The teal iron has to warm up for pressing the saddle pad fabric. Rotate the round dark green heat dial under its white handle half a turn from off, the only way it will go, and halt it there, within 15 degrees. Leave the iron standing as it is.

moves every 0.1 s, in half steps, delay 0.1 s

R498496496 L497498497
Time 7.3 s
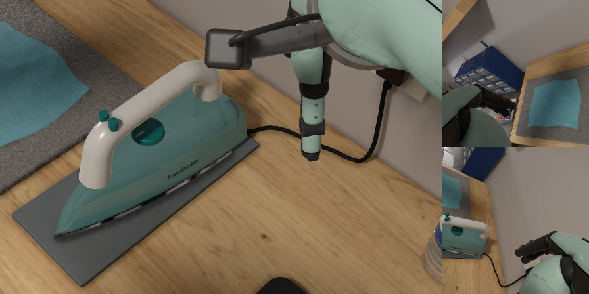C550 R516582331500600500498500600081t513490603i518589604m503589605e563564256 L417585352500600500502500400081t513510603i518411604m503410605e349556302

Rt506503501i500503499m500501500
Rt531522501i501508497m500508499
Rt548548489i503521488m500519496 L499496498
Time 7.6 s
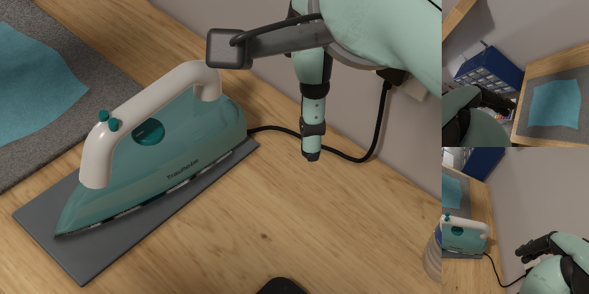C550 R516582331500600500498500600081t514490604i518590604m503590605e563564256 L417585352500600500502500400081t513510603i518411604m503410605e349556302

Rt542569472i504526481m500530487
Rt509574461i504522481m500528483
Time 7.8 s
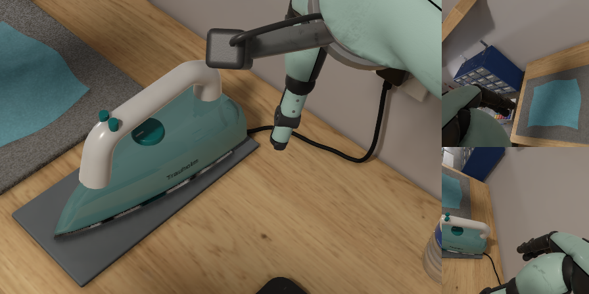C550 R516582331500600500498500600076t543510604i519598600m503599604e563564256 L417585352500600500502500400081t513510603i518411604m503410605e349556302

Rt486554469i502512488m500515490
Rt484526486i501504496m500508493
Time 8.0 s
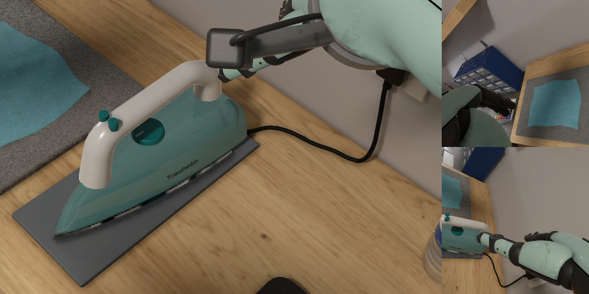C550 R516582331500600500498500600046t568558579i521614589m503620594e563564256 L417585352500600500502500400081t513510603i518411604m503410605e349556302

Rt490508497i501502498m500502498
Rt496497506i501495505m500477514
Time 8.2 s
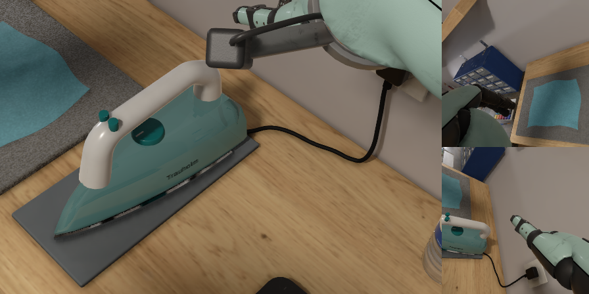C550 R516582331500600500498500600026t554583565i522617586m503626589e563564256 L417585352500600500502500400081t513510603i518411604m503410605e349556302

Rt491491511i502485512m501430512
Rt484486513i502479514m501412477
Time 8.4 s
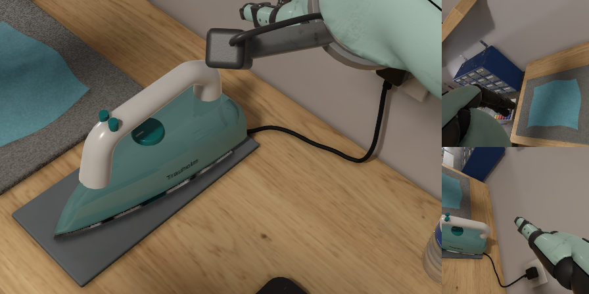C550 R516582331500600500498500600023t551583566i523617586m503621593e563564256 L417585352500600500502500400081t513510603i518411604m503410605e349556302

Rt479486509i501486509m501437453
Rt485491504i500490505
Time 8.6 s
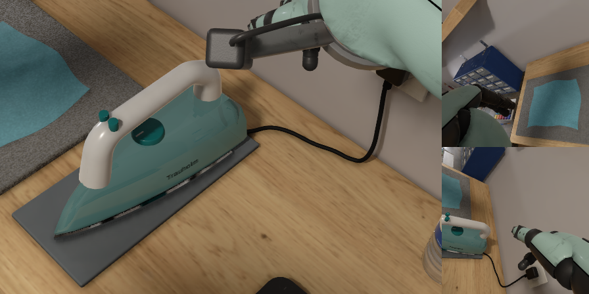C550 R516582331500600500498500600000t543576576i524604597m504557599e563564256 L417585352500600500502500400081t513510603i518411604m503410605e349556302

Rt493497499i500494503
Rt498498500m500500494
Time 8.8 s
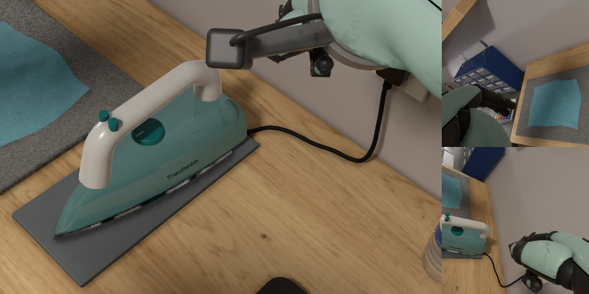C550 R516582331500600500498500600000t530568579i524597600m504533562e563564256 L417585352500600500502500400081t513510603i518411604m503410605e349556302

Rt500498501m500500495
R494506502503500503500t500498501
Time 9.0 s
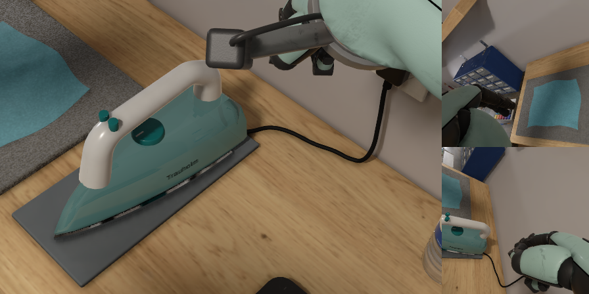C550 R516582331500600500498500600000t528568578i524593602m504533558e563564256 L417585352500600500502500400081t513510603i518411604m503410605e349556302

R493522509505498507500
R492538516507498512500
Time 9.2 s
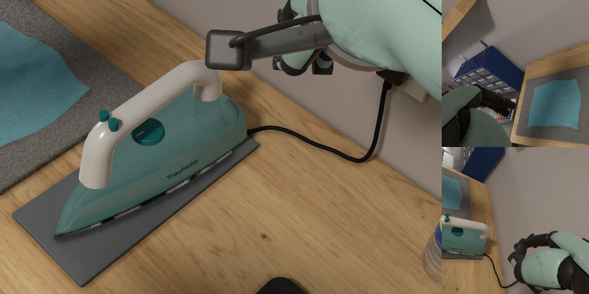C550 R516582332499600501498499600000t528567579i524593602m504533555e563564255 L417585352500600500502500400081t513510603i518411604m503410605e349556302

R488552524510498518500
R486566530513496521500
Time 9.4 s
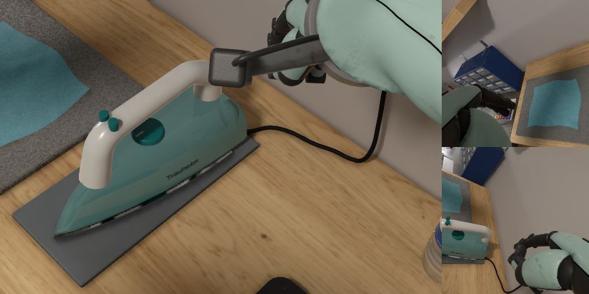C550 R515587334495600503497497600000t528566579i524593602m504533554e563565254 L417585352500600500502500400081t513510603i518411604m503410605e349556302

R484578535514496524500
R484584539516496528500
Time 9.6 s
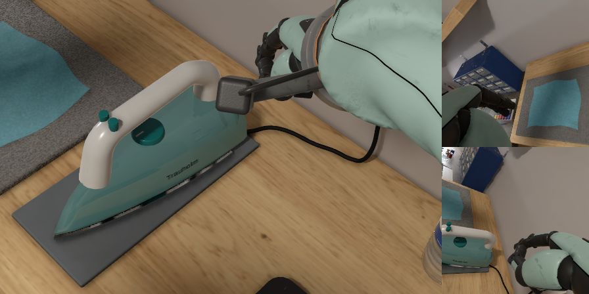C550 R513594338487599507496492600000t528566579i524593602m504533554e564566252 L417585352500600500502500400081t513510603i518411604m503410605e349556302

R482584540518494527500
R482586540518494527500
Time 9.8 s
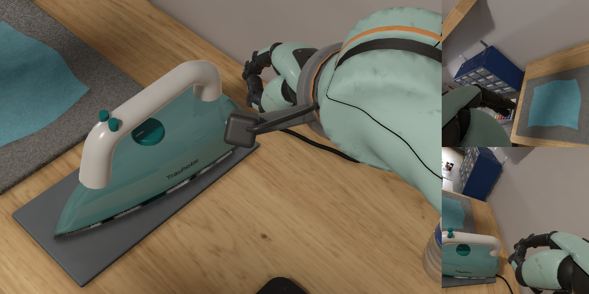C550 R511604342476596512496486599000t528566579i524593602m504533554e565570253 L417585352500600500502500400081t513510603i518411604m503410605e349556302

R480586541516496528500
R478586542516496528500
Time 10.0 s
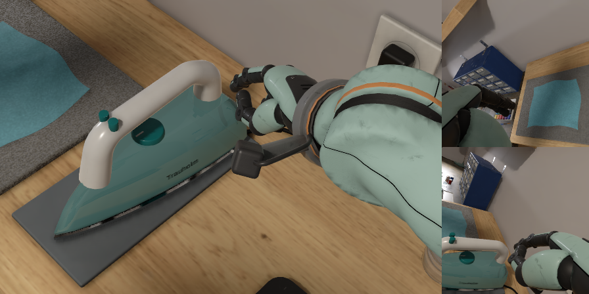C550 R509614347466593517495480598000t528566579i524593602m504533554e566577255 L417585352500600500502500400081t513510603i518411604m503410605e349556302

R476586540518496527500
R474584541517496525500
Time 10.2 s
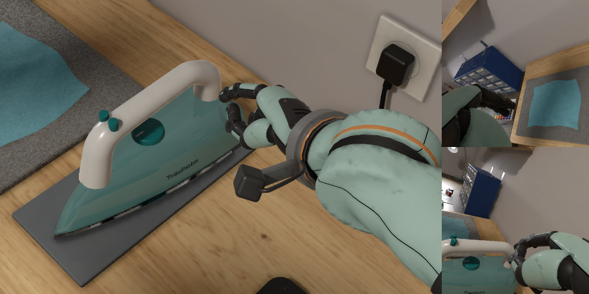C550 R506623352456587522496474596000t528566579i524593602m504533554e565588257 L418585352500600500502500400081t513510603i518411604m503410605e349556302

R470580543515496526500
R469572539514498524500
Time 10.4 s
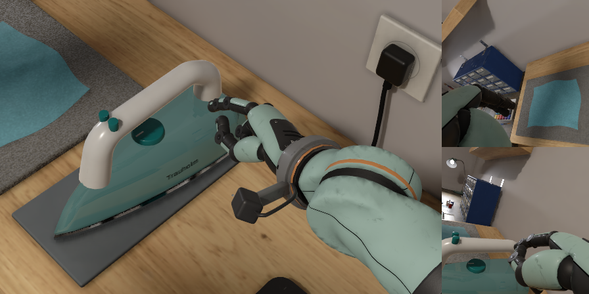C550 R503632357447581526497468595000t528566579i524593602m504533554e563599260 L418585352500600500502500400081t513510603i518411604m503410605e349556302

R470560532513498521500e468564526
R474544526510498513500e468556522
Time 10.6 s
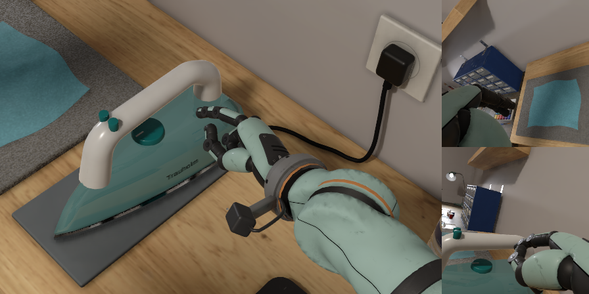C550 R500641362439574529499463593000t528566579i524593602m504533554e560608263 L418585353500600500502500400081t513510603i518411604m503410605e349556302

R479528517505500507500e472550516
R487516510503500503500e480532510
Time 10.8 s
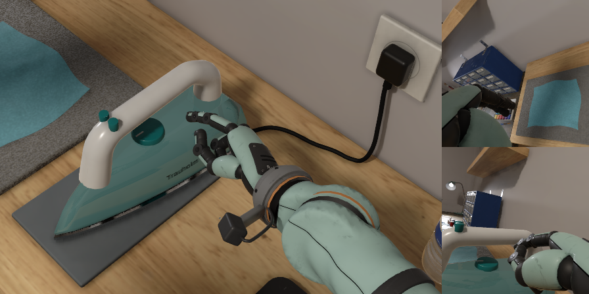C550 R497646365435569531500459591000t528566579i524593602m504533554e557614265 L417585353500600500502500400081t513510603i518411604m503410605e349556302

Re490512506
hold
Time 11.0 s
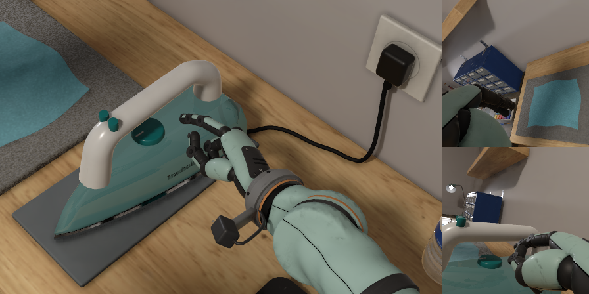C550 R496648367434568531500458591000t528566579i524593602m504533554e555618266 L417585352500600500502500400081t513510603i518411604m503410605e349556302

hold
hold
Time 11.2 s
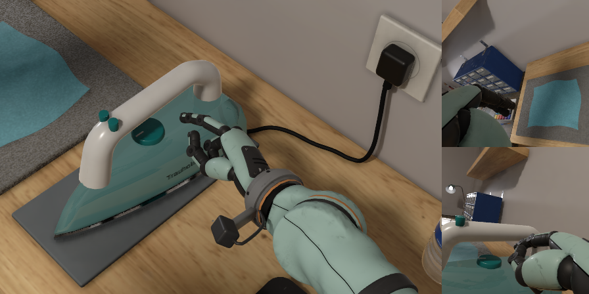C550 R496648367434568532500458591000t528566579i524593602m504533554e554618266 L417584352500600500502500400081t513510603i518411604m503410605e349556301

hold
hold
R496492495
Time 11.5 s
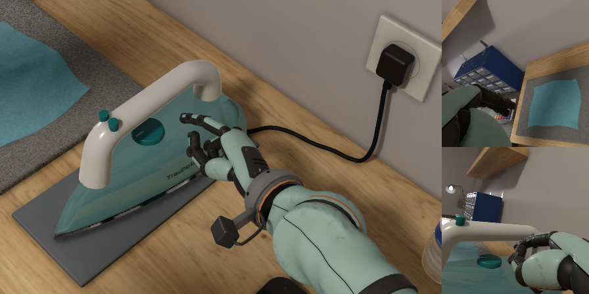C550 R496648367434568532500458591000t528566579i524593602m504533554e554618266 L417585352500600500502500400081t513510603i518411604m503410605e349556302

hold
hold
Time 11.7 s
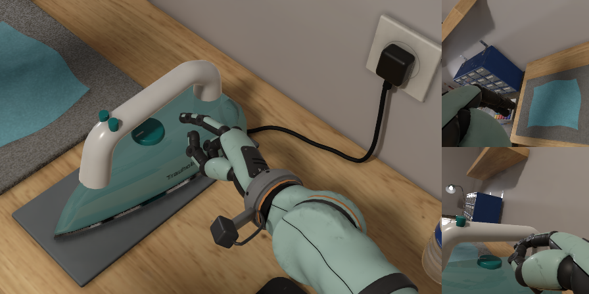C550 R495648367434568532500458591000t528566579i524593602m504533554e555617266 L417585353500600500502500400081t513510603i518411604m503410605e349556302

hold
R483506505
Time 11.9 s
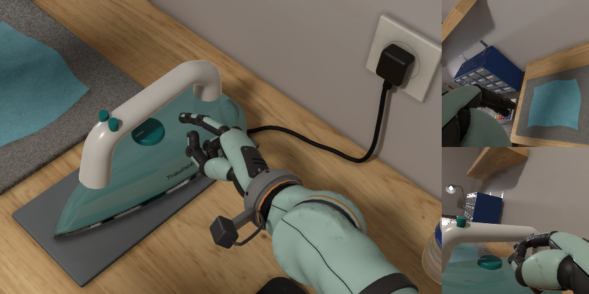C550 R495648367434568532500458591000t528566579i524593602m504533554e555617266 L417585352500600500502500400081t513510603i518411604m503410605e349556302

R467516514
R461520521
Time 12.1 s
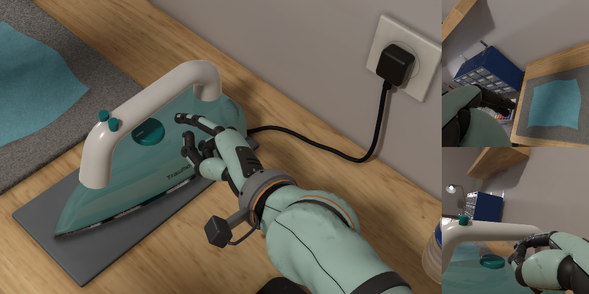C550 R493650368434568532500458591000t528566579i524593602m504533554e554618267 L418585352500600500502500400081t513510603i518411604m503410605e349556302

R462520522 L497498497
R470516517
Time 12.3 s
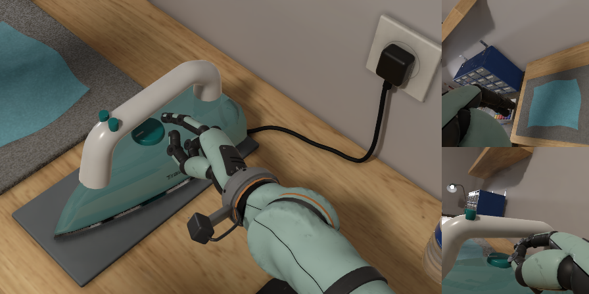C550 R489652370434568532500458591000t528566579i524593602m504533554e551620270 L417585353500600500502500400081t513510603i518411604m503410605e349556302

R479510511
R487508505
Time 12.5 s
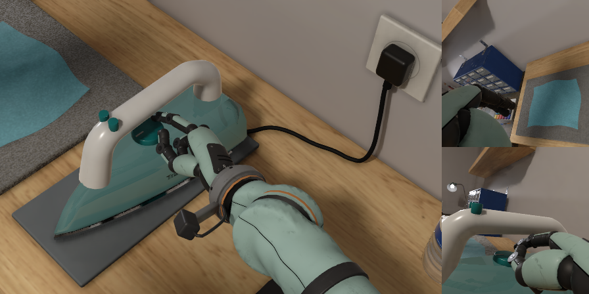C550 R486654372434568532500458591000t528566579i524593602m504533554e548623272 L417585352500600500502500400081t513510603i518411604m503410605e349556302

R496506502500502500500
R499502498
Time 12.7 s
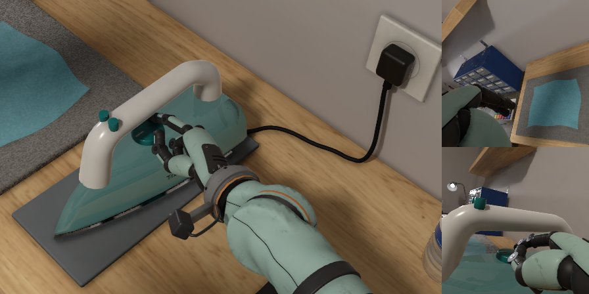C550 R485656373434568532501458591000t528566579i525593602m504533554e546624273 L417585352500600500502500400081t513510603i518411604m503410605e349556301

R498502496
R500500496i499500500
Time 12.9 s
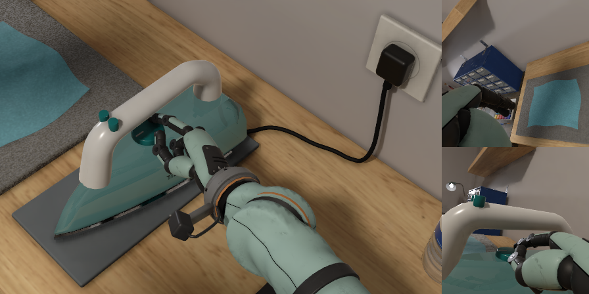C550 R485656373434568532501458591000t528566579i525593602m504533554e546625273 L417585352500600500502500400081t513510603i518411604m503410605e349556301

R504498494
R507498491i498498500
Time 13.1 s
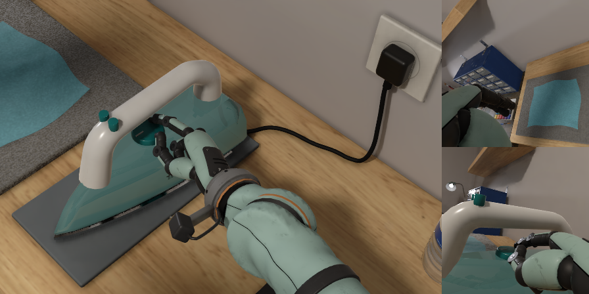C550 R486656373434568532501458591000t528566579i526594601m504533554e546625273 L417585352500600500502500400081t513510603i518411604m503410605e349556301

R508498488
R507496486
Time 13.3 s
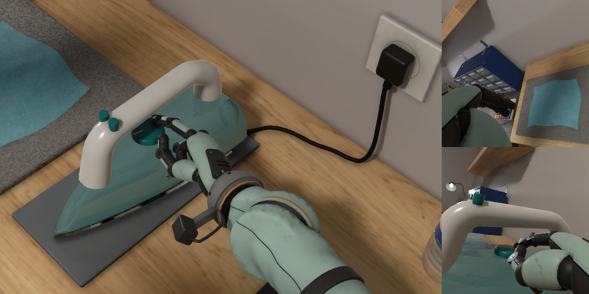C550 R487656372434568532501458591000t528566579i525594601m504533554e547624272 L417585352500600500502500400081t513510603i518411604m503410605e349556301

R504496483i498497501
R499496483
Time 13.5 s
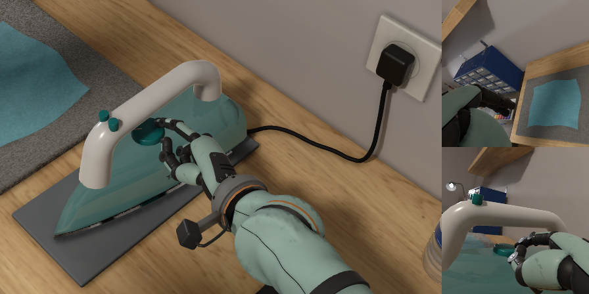C550 R488656371434568532501458591000t528566579i525594601m504533554e548624271 L417585352500600500502500400081t513510603i518411604m503410605e349556302

R496498484i498497501
R491498484
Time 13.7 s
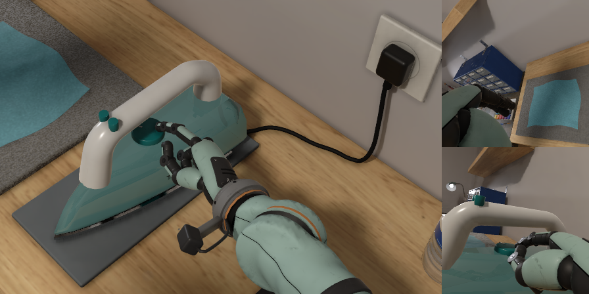C550 R488656369434568532501458591000t528566579i525594601m504533554e549624270 L417585352500600500502500400081t513510603i518411604m503410605e349556302

R489498485i498497502
R488498488
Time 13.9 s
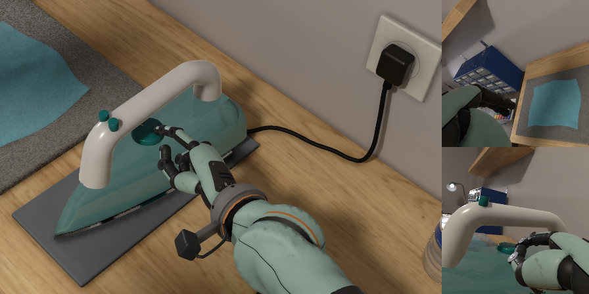C550 R487656368434568532501458591000t528566579i524594600m504533554e548626268 L417585352500600500502500400081t513510603i518411604m503410605e349556302

R486498488
R483498490i499494502
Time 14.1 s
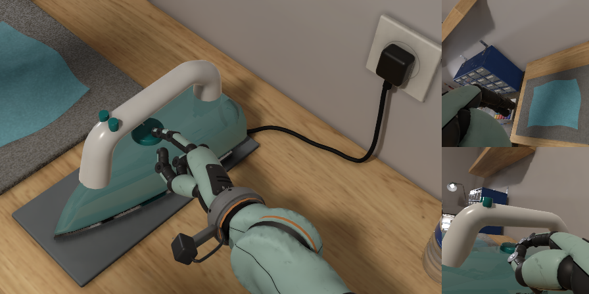C550 R486656367434568532501458591000t528566579i524596601m504533554e548628267 L417585352500600500502500400081t513510603i518411604m503410605e349556302

R482498494
R482498499i499493502
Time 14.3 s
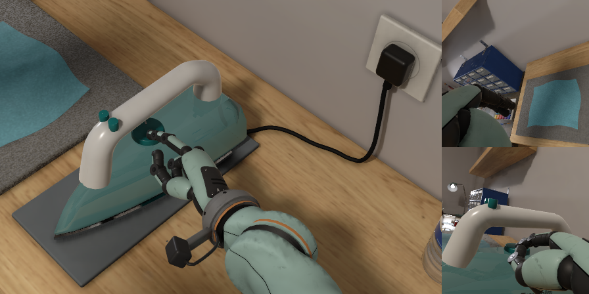C550 R485656366434568532501458591000t528566579i524595601m504533554e547630266 L417585352500600500502500400081t513510603i518411604m503410605e349556302

R481498501i499493503
R482498503
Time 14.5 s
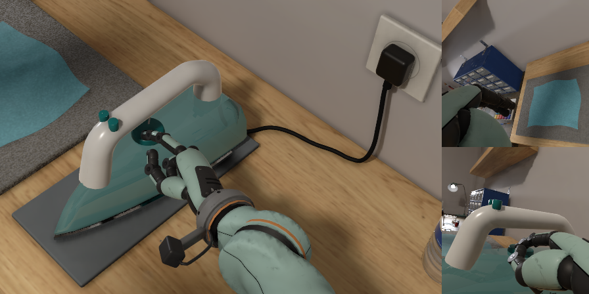C550 R483656366434568533502458591000t528566579i524593601m504533554e545631266 L417585352500600500502500400081t513510603i518411604m503410605e349556302

R485498506
R490500506
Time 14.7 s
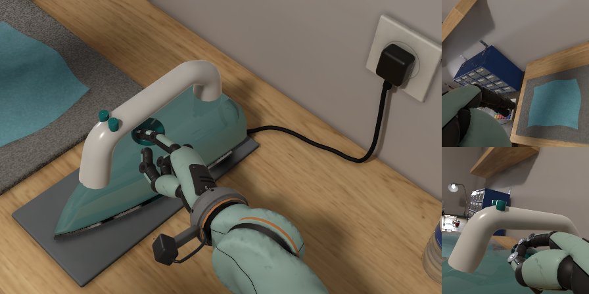C550 R482656367434568533501458591000t528566579i524593602m504533554e544633266 L417585352500600500502500400081t513510603i518411604m503410605e349556302

R492500506
hold
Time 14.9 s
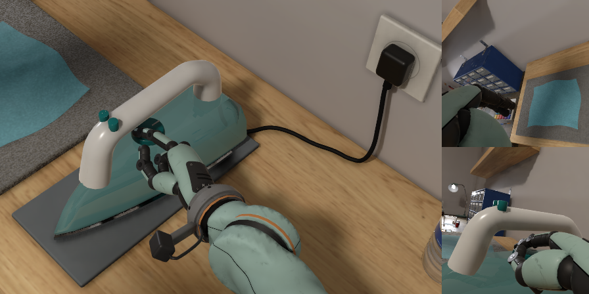C550 R481656368434568533501458591000t528566579i524593602m504533554e543633267 L417585352500600500502500400081t513510603i518411604m503410605e349556302

hold
Ri499496501
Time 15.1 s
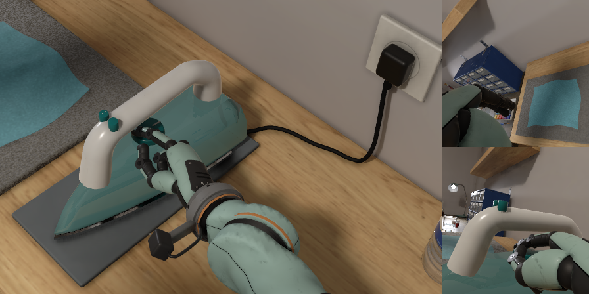C550 R481656368434568533502458591000t528566579i525592602m504533554e543633267 L417585352500600500502500400081t513510603i518411604m503410605e349556302

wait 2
R495496498i498495501
R497492497
R497490499
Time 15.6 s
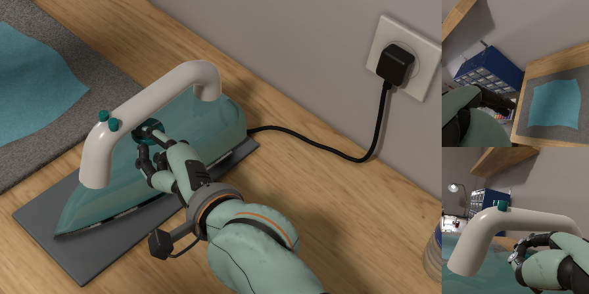C550 R481656368434568533501458591000t528566579i524592602m504533554e543633267 L417585352500600500502500400081t513510603i518411604m503410605e349556302

R499488498i499496501
R503486492i500496501
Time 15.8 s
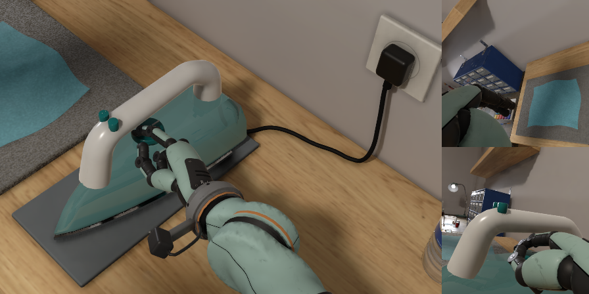C550 R481655368434568532501458591000t528566579i523590602m504533554e543633268 L417585352500600500502500400081t513510603i518411604m503410605e349556302

R511482485i501500500
R524474475i501503499
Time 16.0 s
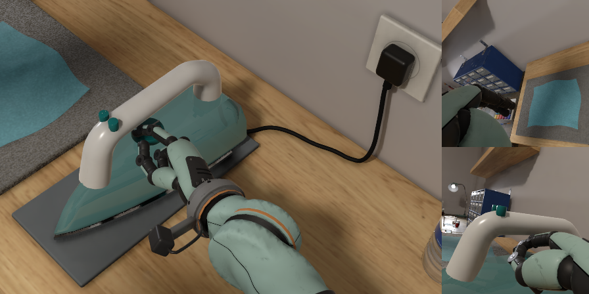C550 R481654368434568532501458591000t528566579i523587603m504533554e544633267 L417585352500600500502500400081t513510603i518411604m503410605e349556302

R537464469i501504499
R548456469i501503499
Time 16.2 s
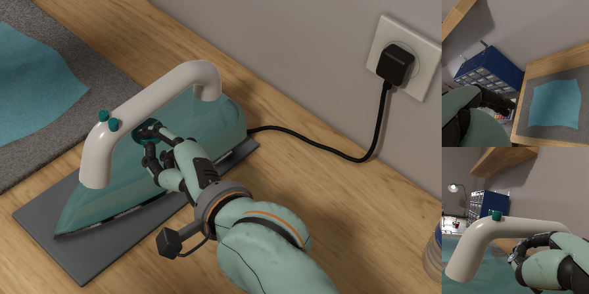C550 R484652365434568532501458591000t528566579i524588603m504533554e546631265 L417585352500600500502500400081t513510603i518411604m503410605e349556301

R552452470i500503500
R552450474i500502500
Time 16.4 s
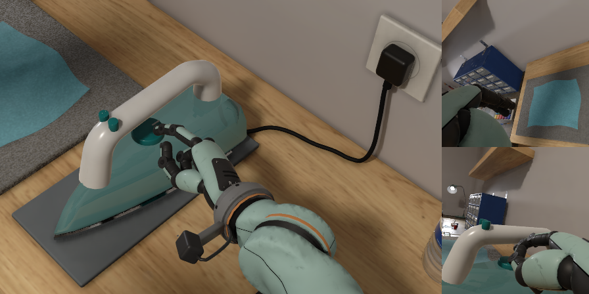C550 R490647362434568532501458591000t528566579i524590602m504533554e552626261 L417585352500600500502500400081t513510603i518411604m503410605e349556301

R548452480
R538462486
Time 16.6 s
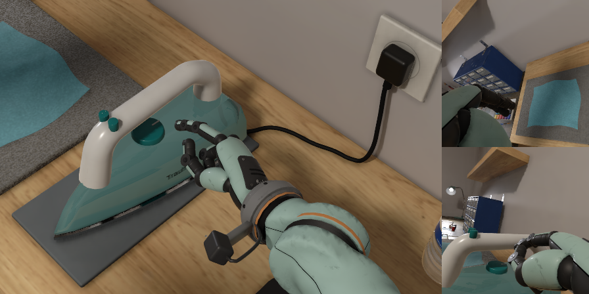C550 R496642359434568532501458591000t528566579i524593602m504533554e557618258 L417585352500600500502500400081t513510603i518411604m503410605e349556301

R527472491
R511484495
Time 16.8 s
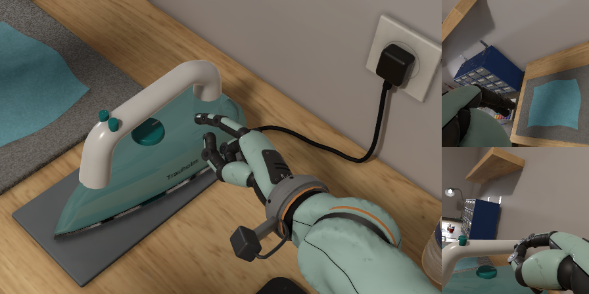C550 R501638358434568532501458591000t528566579i524593602m504533554e561611257 L417585352500600500502500400081t513510603i518411604m503410605e349556302

R501492497
hold
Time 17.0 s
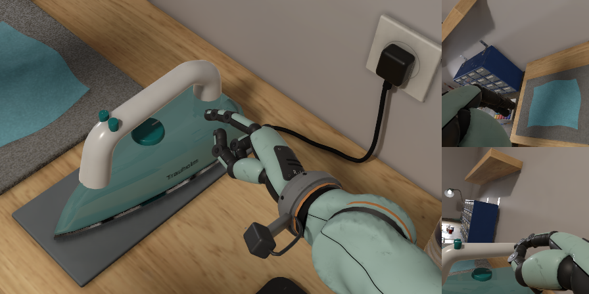C550 R503636357434568532501458591000t528566579i524593602m504533554e562609256 L417585352500600500502500400081t513510603i518411604m503410605e349556302

hold
hold
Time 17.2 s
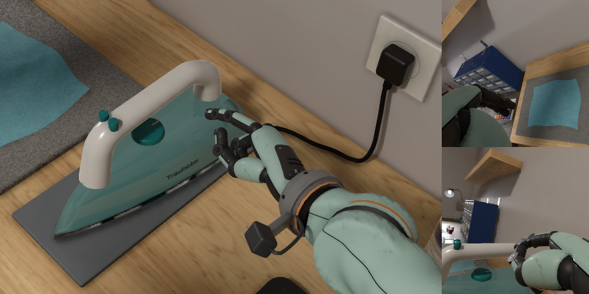C550 R503636358434568532501458591000t528566579i524593602m504533554e562609256 L417585352500600500502500400081t513510603i518411604m503410605e349556302

hold
hold
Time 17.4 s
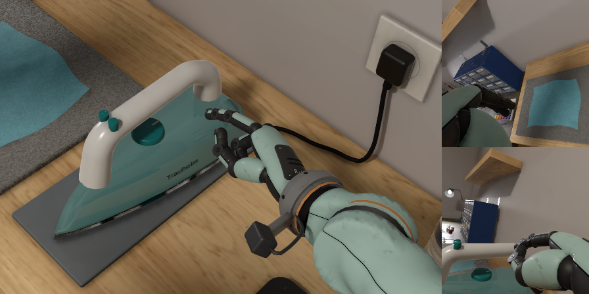C550 R503636358434568532501458591000t528566579i524593602m504533554e562609256 L417585352500600500502500400081t513510603i518411604m503410605e349556302

hold
hold
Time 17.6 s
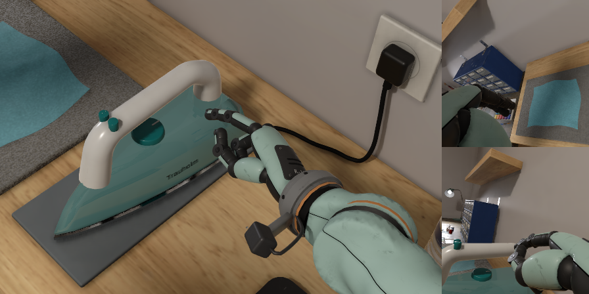C550 R503636357434568532501458591000t528566579i524593602m504533554e562609256 L417585352500600500502500400081t513510603i518411604m503410605e349556302

hold
hold
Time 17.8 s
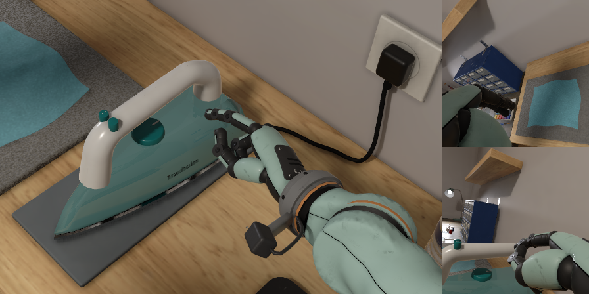C550 R503636357434568532501458591000t528566579i524593602m504533554e562609256 L417585352500600500502500400081t513510603i518411604m503410605e349556302

done
